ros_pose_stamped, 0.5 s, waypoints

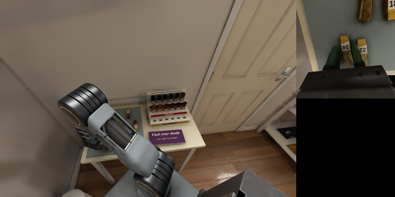R 456 30 44, 36 -26 -89, -58 -82 1, 32. Base. Head -48 44. Camera -5 106 783, 48 -53 -70, -74 -67 0
pose: {position: {x: 0.4556, y: 0.0298, z: 0.0440}, orientation: {x: 0.927, y: -0.295, z: 0.219, w: 0.073}}
gripper: {position: 0.0318}
base: {forward: 0.0000, left: 0.0000, turn_left: 0.000}
head: {pan: -0.835, tilt: 0.773}

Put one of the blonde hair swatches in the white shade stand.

pose: {position: {x: 0.4574, y: 0.0288, z: 0.0295}, orientation: {x: 0.927, y: -0.295, z: 0.220, w: 0.072}}
base: {forward: 0.0001, left: 0.0000, turn_left: 0.000}
